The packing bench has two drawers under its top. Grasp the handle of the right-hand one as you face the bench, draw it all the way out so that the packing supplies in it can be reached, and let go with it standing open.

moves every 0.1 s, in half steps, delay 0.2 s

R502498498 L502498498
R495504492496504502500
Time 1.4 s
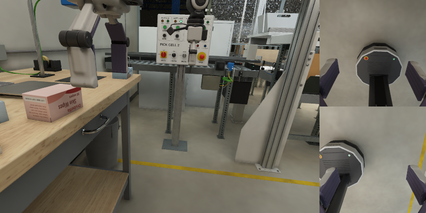C518 R532515429500600500513500599096e589405430 L483510309500600500513500599096e550416291

R486516485488508505497
R474526476481512508500
R461530472477518510491
R455532470473520511500
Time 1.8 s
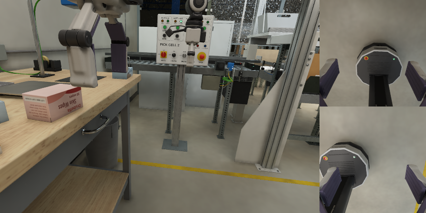C518 R530517427498600494517506598093e588406430 L483509309500600500513500599096e550416291

R455532472473522513492
R455532474473522515500
R455530474473522515493
R455528472473524515500
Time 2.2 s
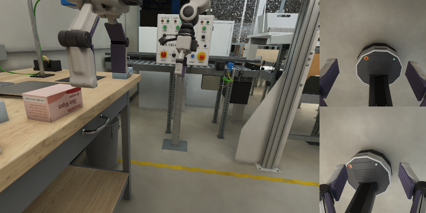C518 R520525421488597477530526592077e581413431 L482510309500600500513500599096e550416291

R455528472473524515493
R457528472473522513500
R459530474475520512493
R461530474477520514500
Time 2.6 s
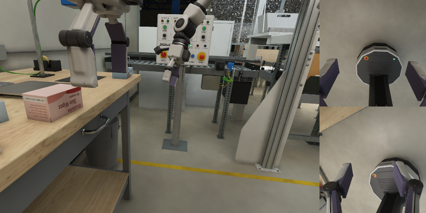C518 R510532416475589462542545579063e574420431 L483510309500600500513500599096e550416291

R465530473477520514492
R463528475477522514500
R463526475477524514500
R461528476477524514500
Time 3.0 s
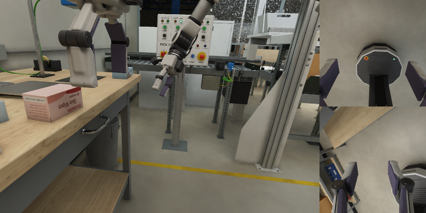C518 R501539410462579452548561563047e567429429 L483510309500600500513500599096e550416291

R457528476479524516500
R455530474479526516500
R455534472479528516503
R455534472482530518500
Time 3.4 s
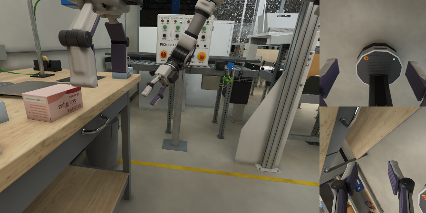C518 R492546405446567449551574544047e560439426 L483510309500600500513500599096e550416291

R457532474484530518495
R457528476484530518500
R457526476484528520500
R457526476484528520500
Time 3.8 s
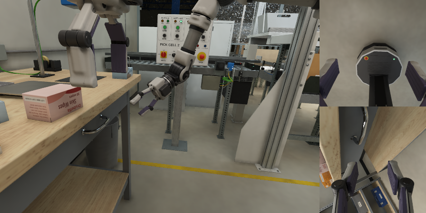C518 R482553400429553454549584522045e552450419 L483510309500600500513500599096e550416291

R459526476484530520500
R466520479488526519500
R476514482490522517500
R489508489493514511500
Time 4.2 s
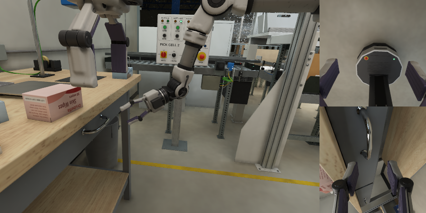C518 R472559396415538465540592503045e546463409 L483510309500600500513500599096e550416291

R497502494 L504498498
hold
hold
hold
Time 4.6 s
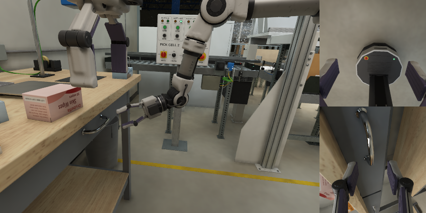C518 R470561394410532470534594496045e544470404 L483510309500600500513500599096e550416291

hold
hold
R504496496
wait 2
R498498496
R479506490
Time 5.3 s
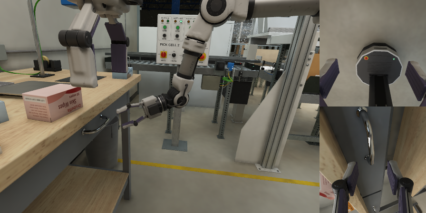C518 R470561394410531470534594496045e544469403 L483510309500600500513500599096e550416291

R460514486
R444516481500502500500
R438516482500502500491
R442514482
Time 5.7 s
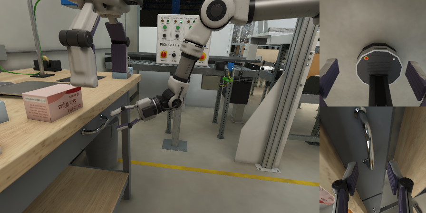C518 R463563392410531470534594496045e544473401 L483510309500600500513500599096e550416291

R454510486502502502488
R471504491
R485500495
R496496496
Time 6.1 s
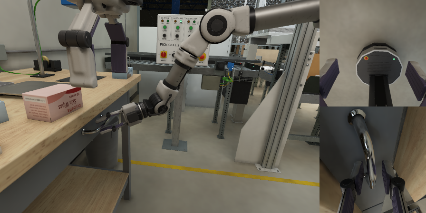C518 R451567389410531471534594496029e544483396 L483510309500600500513500599096e550416292

hold
hold
R504498498500500500472
hold
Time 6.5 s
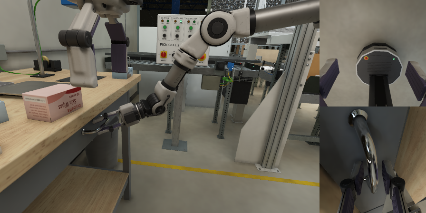C518 R450567388409531471534594496029e544485395 L483510309500600500513500599096e550416291

hold
hold
hold
hold
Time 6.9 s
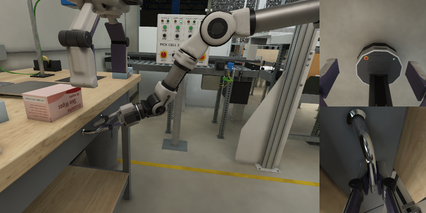C518 R450567388409531471534594496010e544485395 L483510309500600500513500599096e550416291

hold
hold
R502494500
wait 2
R518494498
R538494494
R566492494
R592492491500498498500 L510494497
R604492492500496496500
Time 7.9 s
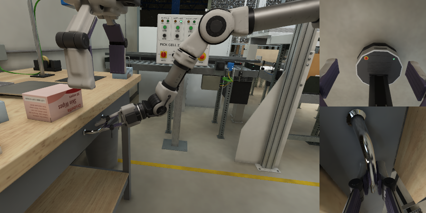C518 R452567388409531472533594495010e543482395 L482510309500600500513500599096e550416291

R598492492500494498500
R594492495500494498500
R596492495498494496500 L502500500
R602492492498494496500
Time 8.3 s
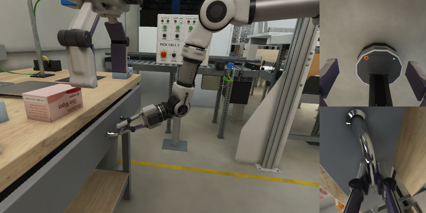C518 R473567385410532470535594495010e543474397 L483509308500600500513500599096e551415291

R605492488498494496500
R605494488498492496500
R605494488498492496500
R603494486496492496500 L504498500
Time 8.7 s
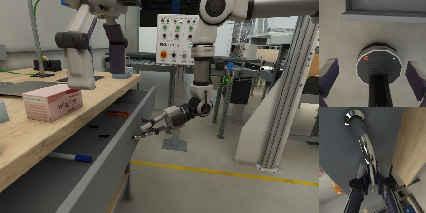C518 R494567383412534467538592495010e544470401 L482510308500600500513500599096e550415291

R605494486495492494500
R605494486497492494500
R609494483498492496500
R607494483498494496500
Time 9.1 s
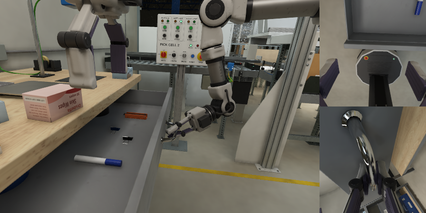C518 R516567380415536462541591494010e545471407 L482510309500600500513500599096e550416291

R607494481497494494500
R607496480497494494500
R603496480498494496500
R595496483498494496500
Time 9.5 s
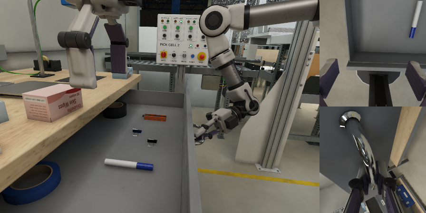C518 R538567377418538458544590494010e549479414 L482510309500600500513500599096e550416291

R583496484
R567498487
R553498489 L504498498
R539498490
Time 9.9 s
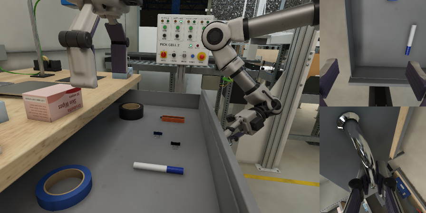C518 R557568374419538455546589494010e553490419 L483510309500600500513500599096e550416291

R531496491
R525496491
R522498494
hold
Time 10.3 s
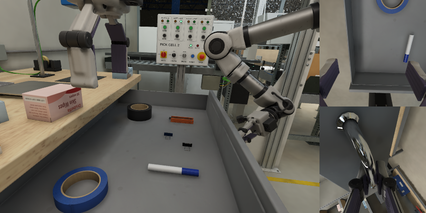C518 R566567373419538455546589493010e556496421 L483510309500600500513500599096e550416291

hold
L508494497
hold
R521498492502498498518
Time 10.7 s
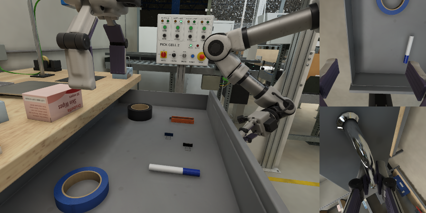C518 R566568373419538455545589493010e556497421 L482510309500600500513500599096e550416291

hold
hold
hold
R498498500500498500504
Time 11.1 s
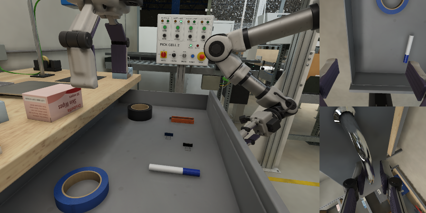C518 R569567372420539455546588494029e557498421 L483510309500600500513500599096e550416292

R504494504
R515488509500500500518
R538484518
R557480527500500500536
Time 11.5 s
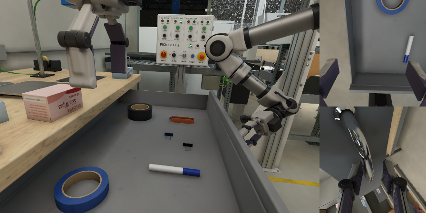C518 R569567372420539454546588494032e558497423 L482510309500600500513500599096e550416291

R567480532
R572484533500500500535
R565490528
R550496521
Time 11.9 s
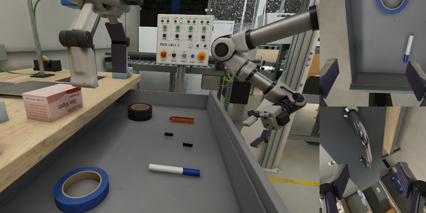C518 R579563378420539455547588494080e570498438 L483510309500600500513500599096e550416291

R527498511
hold
R502498498500498500500
hold
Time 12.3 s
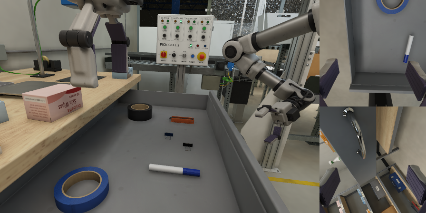C518 R590562383420539455547588494096e585499451 L483510309500600500513500599096e550416291

hold
hold
hold
R500502498
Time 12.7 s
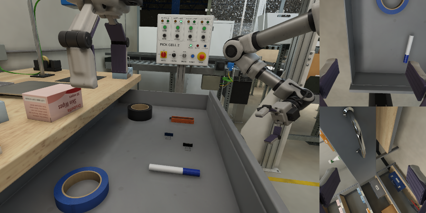C518 R590562383420539454547588494096e586498452 L483510309500600500513500599096e550416291

hold
hold
hold
hold
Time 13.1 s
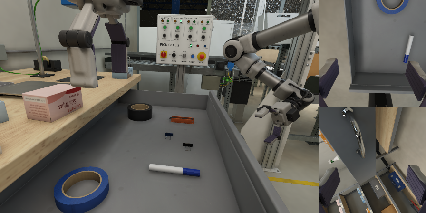C518 R590562383420539454547588494096e585498451 L483510309500600500513500599096e550416291

hold
hold
hold
hold
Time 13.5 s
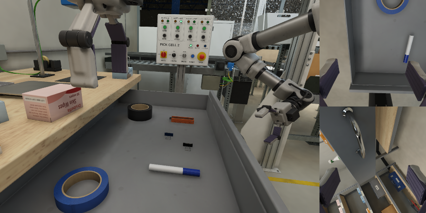C518 R590562383420539454547588494096e585498451 L483510309500600500513500599096e550416291

hold
hold
hold
hold
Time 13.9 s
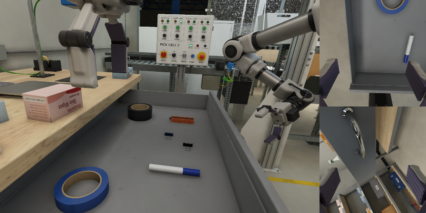C518 R590562383420539454547588494096e585498451 L483510309500600500513500599096e550416291

done
